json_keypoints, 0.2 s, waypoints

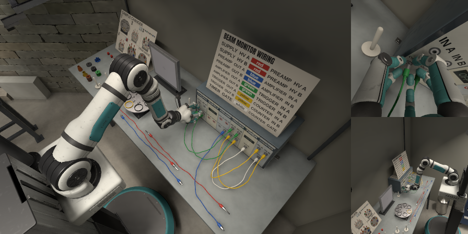R 699 57 82, 88 -7 -48, -15 -98 -13, 31, tips 0 -25 147, 22 -7 146, 14 18 146, -12 20 146, -23 -9 146. Base. Camera 186 -435 1064, 34 46 -82, 74 -67 -7
{"arm": {"points": [593.8, 65.2, 139.4, 702.7, 82.1, 85.5, 695.1, 32.0, 78.6], "thumb": [0.0, -24.7, 146.7], "index": [22.1, -7.0, 146.1], "middle": [13.6, 18.5, 146.1], "ring": [-12.0, 19.7, 146.0], "little": [-22.5, -8.8, 146.2]}, "base": [0.0, 0.0, 0.000]}

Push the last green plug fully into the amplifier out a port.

{"arm": {"points": [582.3, 62.0, 117.9, 698.4, 86.3, 82.8, 692.5, 27.7, 73.4], "thumb": [0.0, -26.2, 146.9], "index": [24.9, -7.7, 146.7], "middle": [15.3, 20.8, 146.7], "ring": [-19.9, 24.1, 147.0], "little": [-27.3, -8.3, 147.2]}, "base": [-0.3, 0.0, 0.000]}
